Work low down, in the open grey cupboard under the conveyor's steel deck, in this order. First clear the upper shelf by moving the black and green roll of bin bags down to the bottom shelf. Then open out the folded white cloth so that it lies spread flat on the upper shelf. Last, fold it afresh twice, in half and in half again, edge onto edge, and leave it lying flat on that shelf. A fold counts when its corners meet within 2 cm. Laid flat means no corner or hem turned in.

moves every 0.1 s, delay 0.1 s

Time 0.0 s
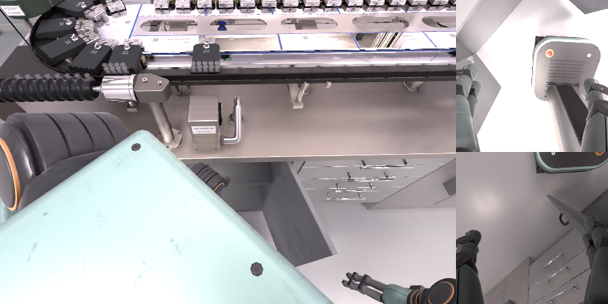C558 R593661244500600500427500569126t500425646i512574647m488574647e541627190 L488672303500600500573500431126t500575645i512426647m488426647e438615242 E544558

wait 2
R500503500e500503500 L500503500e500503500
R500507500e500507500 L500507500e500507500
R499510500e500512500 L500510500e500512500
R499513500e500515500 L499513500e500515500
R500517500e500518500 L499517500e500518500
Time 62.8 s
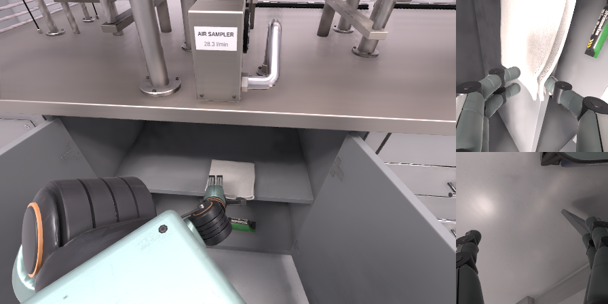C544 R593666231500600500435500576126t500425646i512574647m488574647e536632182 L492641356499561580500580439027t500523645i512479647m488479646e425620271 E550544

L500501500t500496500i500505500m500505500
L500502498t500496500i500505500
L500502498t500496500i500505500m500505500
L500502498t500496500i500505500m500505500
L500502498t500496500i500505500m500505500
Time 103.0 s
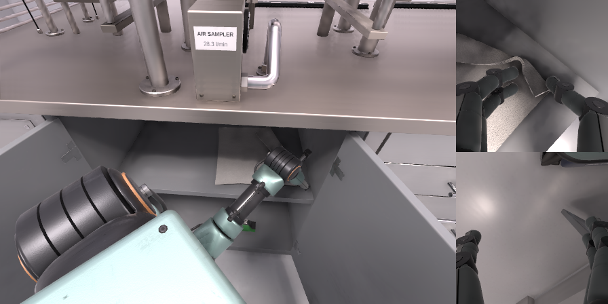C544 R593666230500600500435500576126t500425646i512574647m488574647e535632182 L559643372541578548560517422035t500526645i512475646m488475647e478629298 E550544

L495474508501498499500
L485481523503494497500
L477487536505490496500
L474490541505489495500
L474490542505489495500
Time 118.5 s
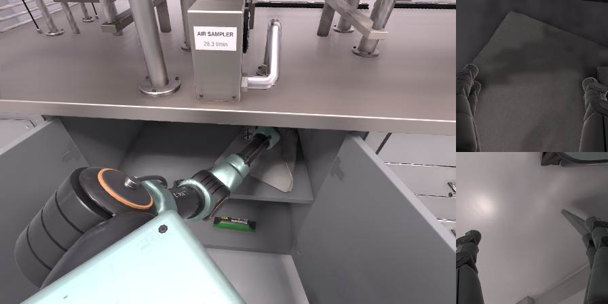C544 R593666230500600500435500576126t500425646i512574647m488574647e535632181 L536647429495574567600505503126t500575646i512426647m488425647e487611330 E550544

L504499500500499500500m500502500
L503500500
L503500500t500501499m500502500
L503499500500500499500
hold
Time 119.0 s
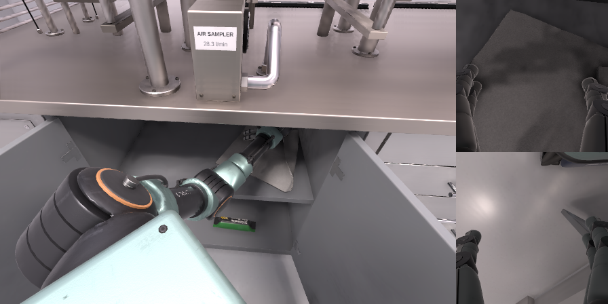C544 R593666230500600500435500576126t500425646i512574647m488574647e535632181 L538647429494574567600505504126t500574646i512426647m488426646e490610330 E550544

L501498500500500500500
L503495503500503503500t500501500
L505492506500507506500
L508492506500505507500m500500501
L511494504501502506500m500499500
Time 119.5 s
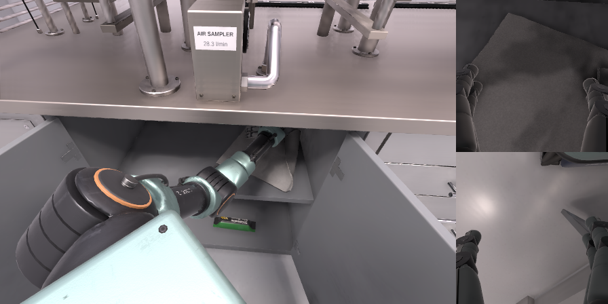C544 R593666230500600500435500576126t500425646i512574647m488574647e535632181 L539646431494574567600509499126t500576645i512426647m488427647e492608331 E550544

L515496504
L515495504501501500500
L509486502502502494500
L501477499503504490500
L492474492504506491500
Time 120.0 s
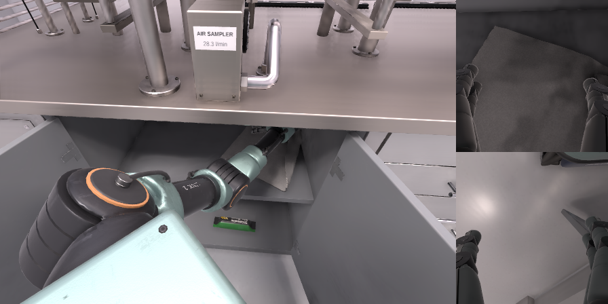C544 R593666230500600500435500576126t500425646i512574647m488574647e535632181 L546642433495573568599511496126t500576645i512426647m488426647e498604332 E550544

L487476485504507494500
L481482476504508498500
L476483470504508501500
L474485467504508503500
L474485466504508504500
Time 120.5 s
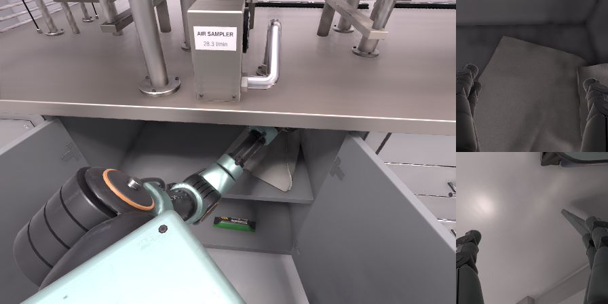C544 R593666230500600500435500576126t500425646i512574647m488574647e535632181 L538631422510567573598504483126t500576645i512426647m488426647e475616327 E550544

L474485467504508504500
L476486470503507503500
L484491480502505502500
L493496492
hold
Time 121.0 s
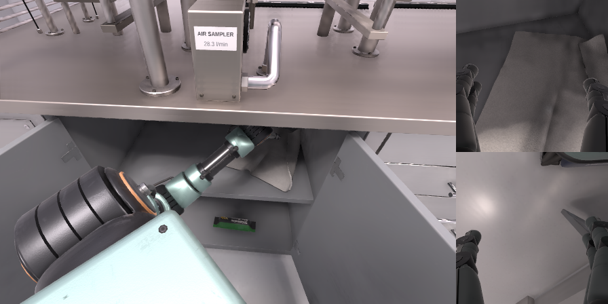C544 R593666230500600500435500576126t500425646i512574647m488574647e536632181 L528625409516564575595510472126t500576645i512426647m488426647e458618324 E550544

hold
L498502502499501501500t500495500i500505500m500504500
L496506505497502501500t500487500i500512500m500512500
L495509506497503501500i500512500
L495509506497503501500t500489500i500511500m500511500
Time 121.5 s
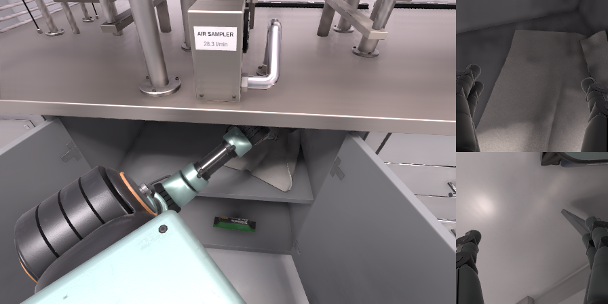C544 R593666230500600500435500576126t500425646i512574647m488574647e535632181 L527626409516566574595511470122t500570646i512431647m488431647e456617325 E550544

L496508506496503501500t500493500i500511500m500511500
L495508506496503501500t500494500i500511500m500511500
L495508506497503501500t500495500i500511500m500511500
L495509506497503501500t500494500i500511500m500511500
L496508506497503501500t500493500i500504500m500504500
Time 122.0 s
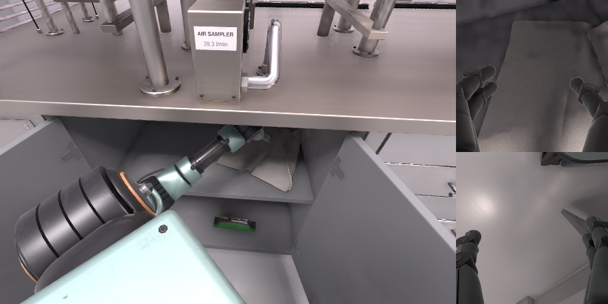C544 R593666230500600500435500576126t500425646i512574647m488574647e535632181 L524632413519570569593510464091t500557646i512449647m488449647e452614328 E550544

L496508505497503501500t500492500i500504500m500504500
L495508505497503501500t500491500i500503500m500503500
L495508506496503502500t500501500
L495508506496503502500t500493500i500510499m500510499
L496508506497503501500t500498500i500501500m500501500
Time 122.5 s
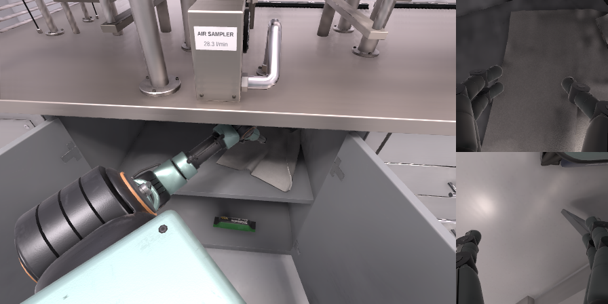C544 R593666230500600500435500576126t500425646i512574647m488574647e535632181 L522637416520575563590510459074t500547646i512456647m488456647e450612330 E550544

L495508506497503501500t500496500
L496508505497503501500
L497510503
L499512500
L500512499
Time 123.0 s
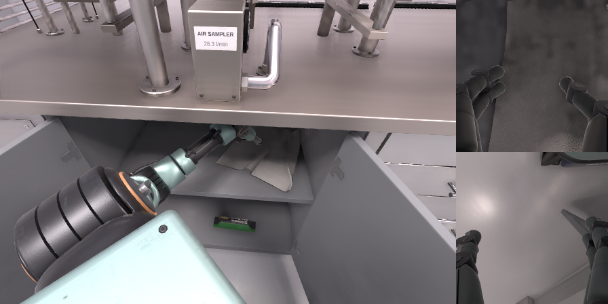C544 R593666230500600500435500576126t500425646i512574647m488574647e535632181 L520642419522578558588509454070t500544646i512458647m488457647e450610332 E550544

L500510499
L500506500
L498503499500499500500
L491501495500496500500
L482500491500492500500
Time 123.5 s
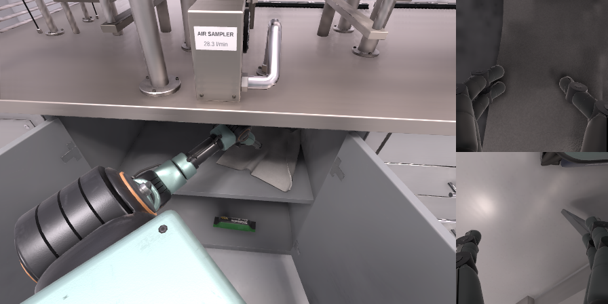C544 R593666230500600500435500576126t500425646i512574647m488574647e535632181 L520647418522578558588509454070t500544646i512457647m488457647e450612330 E550544

L477500490500489500500
L477500490500488500500
L477500490500488501500t500500499
L477500489500489501500m500499499
L476500489500489500500
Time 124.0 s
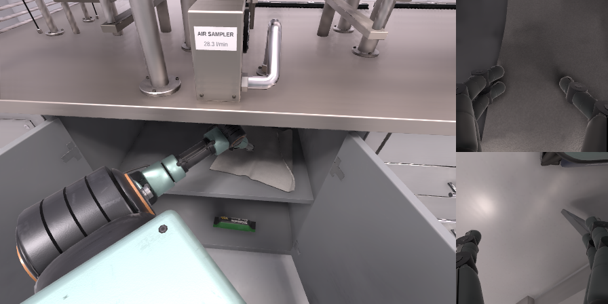C544 R593666230500600500435500576126t500425646i512574647m488574647e535632181 L510647414511578561595509470070t500544646i512457647m488457647e442610329 E550544

L477500490500489500500
L476500490500488500500t500499500
L478498490500489500500
L486492494499493501500
L496485498500498500500t500499501
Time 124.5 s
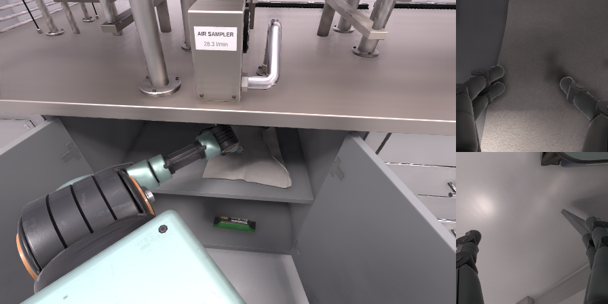C544 R593666230500600500435500576126t500425646i512574647m488574647e535632181 L498647409499578562599509490070t500545645i512457647m488457646e432606328 E550544

L504477498505503498500m500500501
L509473496509508497500
L515477492509513497500
L520483489507516497500
L522487487505518497500
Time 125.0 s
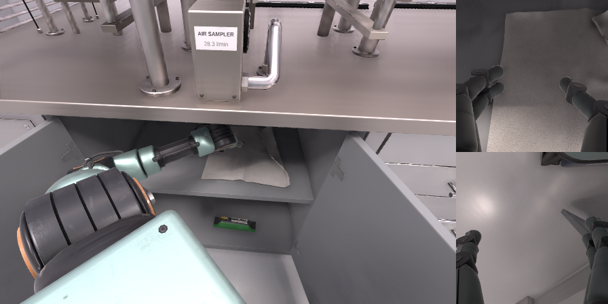C544 R593666230500600500435500576126t500425646i512574647m488574647e535632181 L501636406509571569598507479070t500544646i512457647m488457647e424596331 E550544

L522488486505519498500
L522488486505518498500
L523489486505518497500
L523489486505519497500
L522490487504518498500
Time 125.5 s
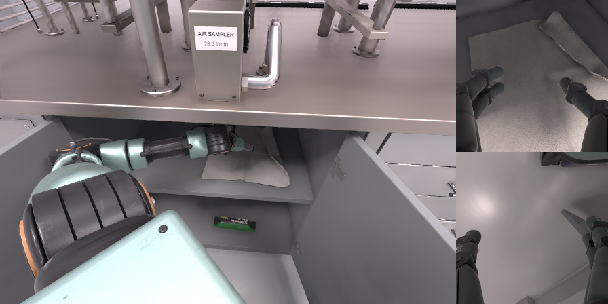C544 R593666230500600500435500576126t500425646i512574647m488574647e536632181 L512631400532565569588506453070t500544646i512457647m488457647e419587333 E550544

L514493491502511499500
L505496497
hold
hold
L506503517498500501500t500496500i500504500m500504500
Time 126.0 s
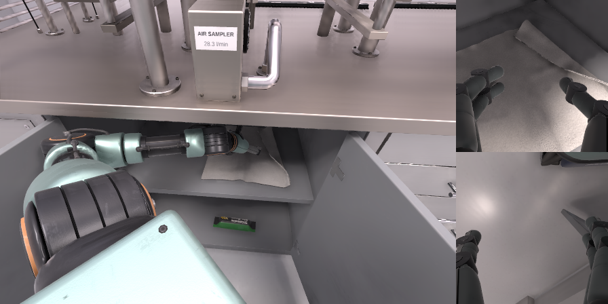C544 R593666230500600500435500576126t500425646i512574647m488574647e535632181 L519628397544562565579507439070t500544646i512457647m488457647e418583335 E550544

L513507533495500501500t500488500i500512500m500512500
L519509539492500501500
L519508539492500501500t500498499i500502499m500502499
L519508539493500501500t500490497i500508498m500508498
L517509539493500501500t500497499i500502499m500502499
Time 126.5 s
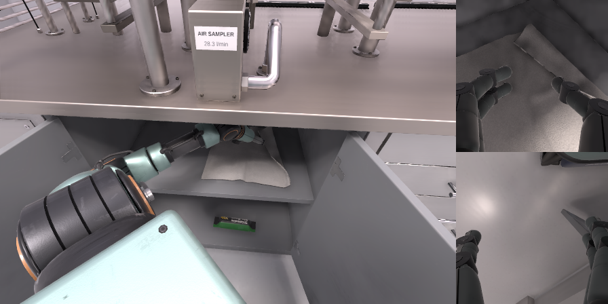C544 R593666230500600500435500576126t500425646i512574647m488574647e535632181 L525632412543569558579502439050t500534646i512467647m488466647e435603333 E550544

L518509540493500501500t500488498i500509499m500509499
L517508539493500501500t500502501i500500501m500501501
L517507538493500502500t500496500i500504500m500504500
L515507535494499502500t500505502i500498501m500498501
L511511527496499502500t500503501
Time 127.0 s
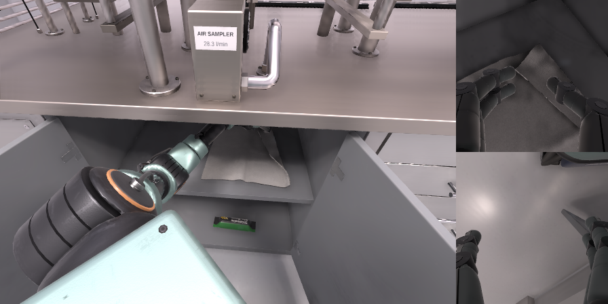C544 R593666230500600500435500576126t500425646i512574647m488574647e535632181 L534638432543577548578495438039t500528645i512472646m488472646e464604340 E550544

L505517517498499502500
L500517508502499504500
L499510502506499508500i500499500
L500505498507500510500
L501503498507500509500
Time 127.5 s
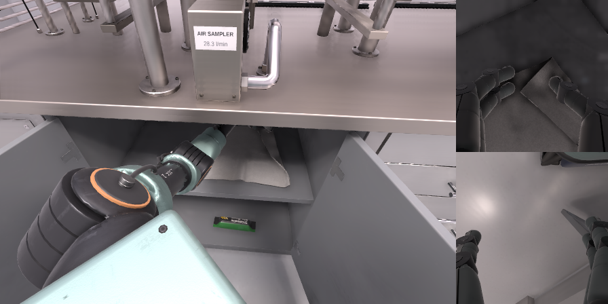C544 R593666230500600500435500576126t500425646i512574647m488574647e535632181 L537645440537580547579500439043t500531646i512471647m488470647e477599343 E550544

L501502499506500506500
hold
hold
Lt500501500
L500499499t500497500i500503500m500503500
L501499498500500501500t500495500i500505500m500505500
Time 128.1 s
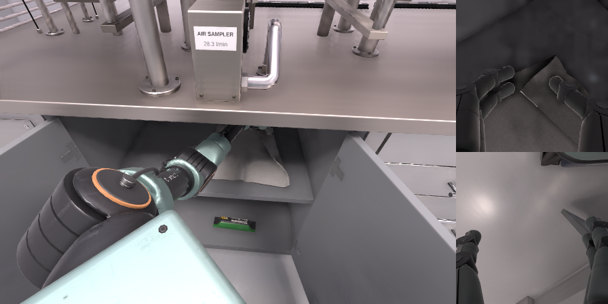C544 R593666230500600500435500576126t500425646i512574647m488574647e535632181 L537646440530579553578511439043t500531645i512470647m488471647e479602341 E550544

L502499498501500502500
L503499497t500495500i500505500m500505500
L502499497501500502500t500495500i500505500m500505500
L502499497501500502500t500495500i500505500m500505500
L503499498502500502500t500495500i500505500m500505500
